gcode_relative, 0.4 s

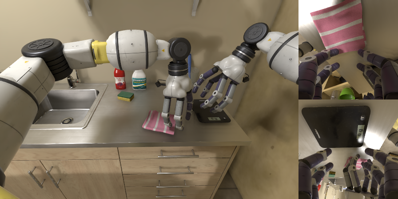R 830 -6 1021, -18 44 -88, -93 -37 0, 120, tips 30 -72 235, 29 73 235, -29 72 235, -29 -72 235. L 705 91 949, -7 -15 -99, 98 -18 -5, 66, tips 29 46 235, 29 -46 234, -29 -46 235, -29 46 235. Camera 155 33 1407, 78 31 -54, 37 -93 0

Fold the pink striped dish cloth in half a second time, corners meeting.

T1 G91 G1 X0.0 Y0.1 Z0.0 A0.0 B0.0 C0.0 S120.0
T2 G91 G1 X-0.2 Y0.1 Z-13.0 A0.0 B0.0 C0.0 S66.4
